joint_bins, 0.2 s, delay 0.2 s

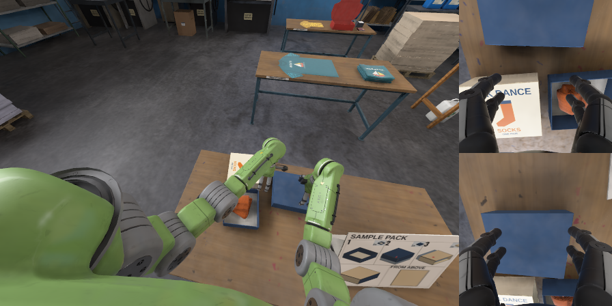R joints 6 -1 34 75 136 125 -55, 527 -248 110, 11 -2 -99, -99 -9 -11, 109, tips 18 -63 147, 18 62 147, -18 63 147, -18 -62 147. L joints -27 13 47 34 39 -115 70, 536 -37 119, 0 -2 -100, -100 -8 0, 111, tips 18 64 147, 18 -64 146, -18 -63 147, -18 64 147. Torso joints 833. Base. Camera 106 21 852, 58 18 -79, 30 -96 0

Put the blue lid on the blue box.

138 147 121 108 132 127 119 226 128 128 128 128 128 128 128 128 128 128 128 128 125 135 118 125 124 138 126 225 128 128 128 128 128 128 128 128 128 128 128 128 128 128 128 128
